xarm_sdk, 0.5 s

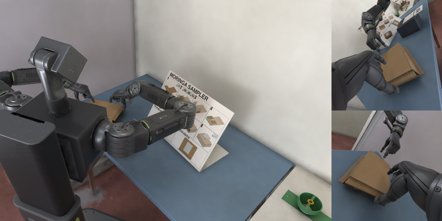R 480 43 877, 3 24 -97, 10 96 24, 49, tips 13 -3 104, 12 81 105, 5 37 63, -8 34 56, -18 33 50. L 443 209 876, 7 -24 -97, -23 94 -25, 48, tips 13 2 104, 12 -81 105, 5 -36 62, -8 -33 56, -18 -33 50. Base. Camera -468 -543 1709, 75 25 -62, 34 -94 4
right.set_servo_cartesian([479.8, 43.4, 877.0, 166.0, 0.5, 173.8])
right.set_gripper_position(518)
right.move_thumb(13.0, -2.7, 103.5)
right.move_index(12.3, 81.3, 104.7)
right.move_middle(5.2, 36.8, 62.6)
right.move_ring(-8.5, 33.7, 55.8)
right.move_little(-18.3, 33.2, 49.8)
left.set_servo_cartesian([442.8, 208.6, 875.8, -165.8, 0.7, -166.1])
left.set_gripper_position(508)
left.move_thumb(12.9, 2.4, 103.9)
left.move_index(12.4, -80.7, 104.6)
left.move_middle(5.5, -36.2, 62.5)
left.move_ring(-8.4, -33.4, 55.8)
left.move_little(-18.1, -32.9, 49.9)
base.move(0.0, 0.0, 0.0)

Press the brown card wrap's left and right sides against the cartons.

right.set_servo_cartesian([469.6, 34.0, 876.8, 164.1, -0.2, 172.9])
right.set_gripper_position(516)
right.move_index(12.2, 81.3, 104.7)
right.move_middle(5.2, 36.9, 63.0)
right.move_ring(-8.6, 34.5, 55.6)
right.move_little(-18.1, 33.3, 49.8)
left.set_servo_cartesian([455.7, 212.2, 875.9, -164.1, -0.1, -164.8])
left.set_gripper_position(507)
left.move_thumb(12.8, 2.3, 104.0)
left.move_index(12.0, -80.2, 104.5)
left.move_middle(5.5, -36.1, 62.5)
left.move_little(-17.8, -32.9, 49.3)
base.move(0.1, 0.0, 0.0)
